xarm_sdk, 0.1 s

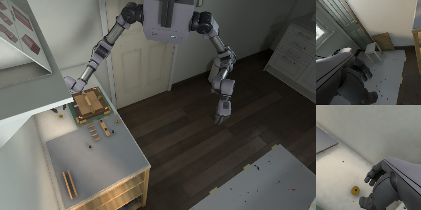R 417 -647 66, 2 -2 -100, 64 -77 2, 35, tips 15 22 124, 23 72 125, 5 72 125, -11 40 66, -27 38 59. L 401 401 202, 1 -1 -100, -100 1 -1, 34, tips 15 -23 124, 23 -71 125, 5 -71 125, -11 -40 66, -27 -38 60. Base. Camera 1228 66 1142, -68 -4 -73, -14 99 8
right.set_servo_cartesian([417.4, -647.3, 65.9, 178.6, 0.0, 39.8])
right.set_gripper_position(308)
right.move_thumb(15.0, 22.1, 124.1)
right.move_index(22.7, 71.8, 125.4)
right.move_middle(5.0, 72.0, 125.4)
right.move_ring(-11.3, 39.8, 66.1)
right.move_little(-27.1, 37.9, 59.3)
left.set_servo_cartesian([401.4, 401.3, 202.0, -179.7, -0.4, -90.3])
left.set_gripper_position(298)
left.move_thumb(15.2, -22.6, 124.0)
left.move_index(22.7, -71.2, 125.2)
left.move_middle(5.0, -71.3, 125.1)
left.move_ring(-11.3, -40.4, 65.5)
left.move_little(-27.1, -37.9, 59.8)
base.move(0.0, 0.0, 0.0)

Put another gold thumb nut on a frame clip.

right.set_servo_cartesian([419.5, -647.4, 60.9, 177.9, -0.1, 39.8])
right.set_gripper_position(309)
right.move_thumb(15.5, 22.2, 124.1)
right.move_index(22.5, 71.8, 125.3)
right.move_ring(-11.3, 39.7, 66.2)
right.move_little(-27.3, 37.3, 58.9)
left.set_servo_cartesian([401.8, 401.2, 202.2, -179.7, -0.4, -90.3])
left.set_gripper_position(301)
left.move_thumb(15.1, -22.7, 124.0)
left.move_index(22.7, -71.3, 125.3)
left.move_middle(5.0, -71.1, 124.3)
left.move_ring(-11.4, -40.4, 65.6)
left.move_little(-27.2, -38.1, 59.3)
base.move(0.1, 0.1, 0.0)
